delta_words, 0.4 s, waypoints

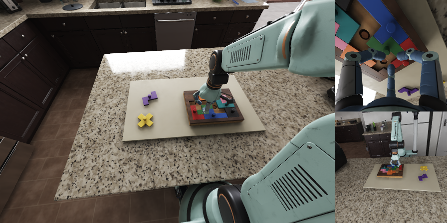R 183 479 340, 0 100 0, -93 0 -36, 28, tips 0 -22 133, 19 11 132, -19 11 132. Base. Camera 555, 0 84 54, 100 0 0

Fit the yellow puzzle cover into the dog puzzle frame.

R left 148 up 10 near 22 tipaway 0t500500499i500500500m499500500 B500500500
